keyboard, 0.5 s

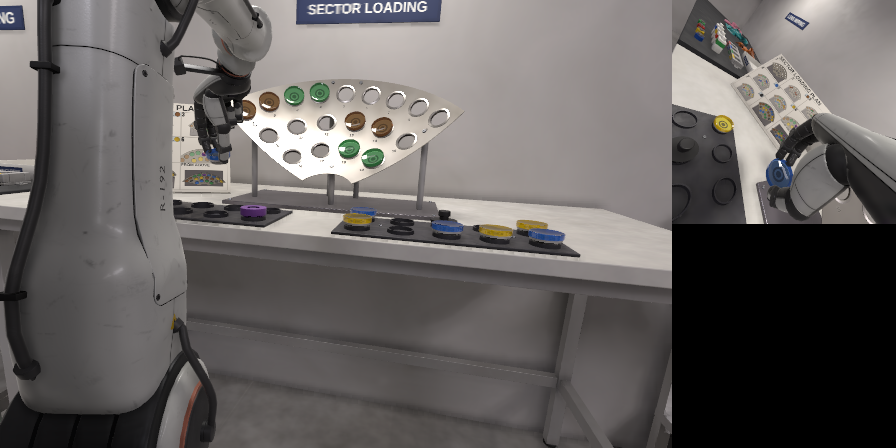R -273 21 872, -2 94 34, -60 -28 75, 46, tips 21 33 176, 34 99 178, 8 100 177, -14 60 79, -31 59 72. Base. Camera 1007, 1 21 98, 100 -5 0

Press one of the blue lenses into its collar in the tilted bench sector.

> d105 r31 w18 i17 e1 j2 x15
